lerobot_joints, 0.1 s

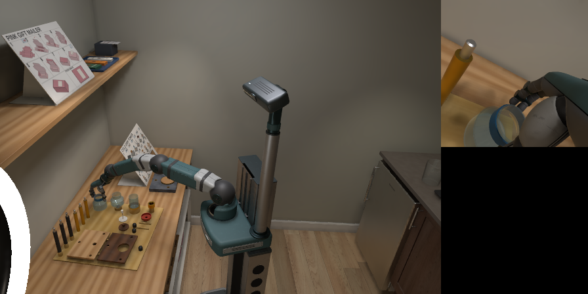R joints 44 76 43 24 0, 634 -527 85, 0 0 -100, 73 -69 0, 69, tips 15 5 125, 24 88 126, 6 88 126. Torso joints 706. Base. Camera 454 1134 1252, -28 -84 -47, -96 29 4
{"j1.pos": 43.6, "j2.pos": 76.1, "j3.pos": 43.3, "j4.pos": 23.6, "j5.pos": -0.2, "grip.pos": 72, "thumb_x.pos": 15.1, "thumb_y.pos": 4.7, "thumb_z.pos": 125.1, "index_x.pos": 23.5, "index_y.pos": 88.3, "index_z.pos": 125.8, "middle_x.pos": 6.4, "middle_y.pos": 88.4, "middle_z.pos": 125.5, "t1.pos": 706.3, "forward.pos": 0.0, "left.pos": 0.0, "turn_left.pos": 0.0}

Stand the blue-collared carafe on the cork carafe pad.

{"j1.pos": 43.6, "j2.pos": 76.1, "j3.pos": 43.3, "j4.pos": 23.6, "j5.pos": -0.2, "grip.pos": 67, "thumb_x.pos": 15.2, "thumb_y.pos": 5.7, "thumb_z.pos": 125.1, "index_x.pos": 23.5, "index_y.pos": 85.5, "index_z.pos": 125.8, "middle_x.pos": 6.3, "middle_y.pos": 83.6, "middle_z.pos": 125.5, "t1.pos": 706.3, "forward.pos": 0.0, "left.pos": 0.0, "turn_left.pos": 0.0}
